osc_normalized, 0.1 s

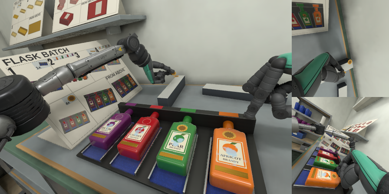R 489 -6 120, -5 57 -82, 28 80 54, 0, tips 21 44 80, 17 48 125, 6 44 75, -10 40 67, -22 39 60. L 790 235 97, 59 -74 -32, -18 -50 85, 0, tips 15 -39 125, 17 -50 125, 6 -44 68, -10 -41 60, -22 -40 55. Base. Head 29 7. Camera 246 44 269, 77 47 -42, 45 -88 -17

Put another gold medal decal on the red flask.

[0.000, 0.000, 0.000, 0.000, 0.000, 0.000, 1.00, 0.000, 0.000, 0.000, 0.000, 0.000, 0.000, 0.000, 0.000, 0.000, 0.000, 0.000, 0.000, 0.000, 0.000, 0.000, -0.098, -0.020, 0.040, 0.032, -0.013, -0.047, 0.99, 0.000, 0.000, 0.000, 0.000, 0.000, 0.000, 0.000, 0.000, 0.000, 0.000, 0.000, 0.000, 0.000, 0.000, 0.000, 0.000, 0.000, 0.000, 0.000, 0.000]
